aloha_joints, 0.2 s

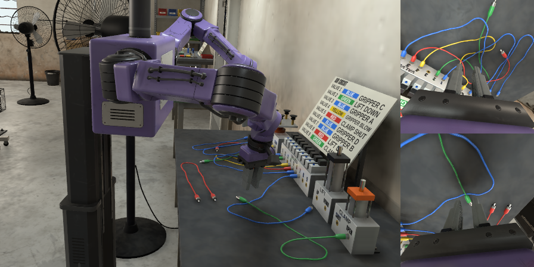R joints 95 33 65 112 -67 -72 -28, 397 -54 76, -9 13 -99, -82 -57 0, 23. L joints 161 63 7 134 -63 -74 108, 377 309 164, 6 4 -100, -61 80 0, 23. Torso joints 833. Base. Camera 305 -1079 541, -6 95 -30, 100 8 5
[2.818, 1.101, 0.127, 2.337, -1.100, -1.299, 1.877, 0.25, 1.666, 0.568, 1.132, 1.955, -1.166, -1.259, -0.496, 0.25, 0.833, 0.000, 0.000, 0.000]

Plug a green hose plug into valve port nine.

[2.820, 1.102, 0.126, 2.337, -1.100, -1.299, 1.877, 0.25, 1.630, 0.481, 1.128, 1.924, -1.193, -1.267, -0.590, 0.25, 0.833, 0.000, 0.000, 0.000]
